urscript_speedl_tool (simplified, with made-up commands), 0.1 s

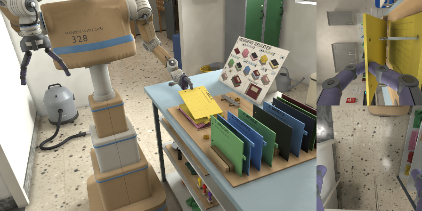R -423 286 850, 0 100 0, 94 0 34, 126, tips 0 -74 146, 0 74 147. L 118 570 1258, 26 0 -97, -2 100 -1, 0, tips 0 5 145, 0 -8 146. Base. Camera 679, -5 46 89, 99 10 0

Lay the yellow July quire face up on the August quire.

right: speedl(in_tool([0.000, 0.000, 0.000, 0.00, 0.00, 0.00]), a=5)
right: rq_move(0)
right: set_thumb([0.000, 0.000, 0.000])
right: set_index([0.000, 0.000, 0.000])
left: speedl(in_tool([-0.003, 0.003, -0.002, 0.00, 0.00, 0.00]), a=5)
left: rq_move(254)
left: set_thumb([0.000, 0.000, 0.000])
left: set_index([0.000, 0.000, 0.000])
set_base([0.000, 0.000, 0.00])
